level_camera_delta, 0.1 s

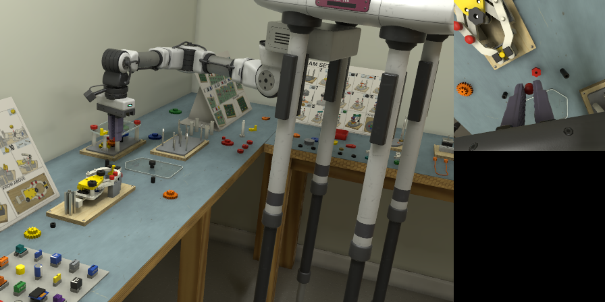R -286 516 1496, 1 100 0, -82 1 57, 13. Base. Camera 661, 3 34 94, 100 -9 0

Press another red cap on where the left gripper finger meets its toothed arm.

R467511438500500501487 B500500500
